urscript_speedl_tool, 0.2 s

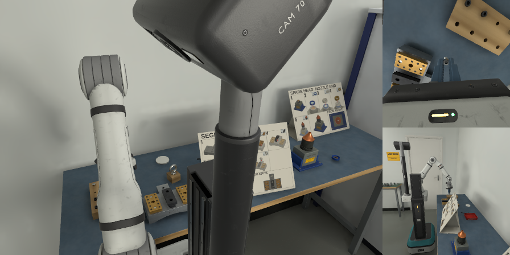R -265 678 809, 0 100 1, -80 -1 60, 10. Base. Camera 806, 0 47 88, 100 0 0

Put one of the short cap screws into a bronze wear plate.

speedl(in_tool([-0.049, -0.146, -0.017, 0.01, -0.01, -0.66]), a=5)
rq_move(255)
set_base([0.000, 0.000, 0.00])
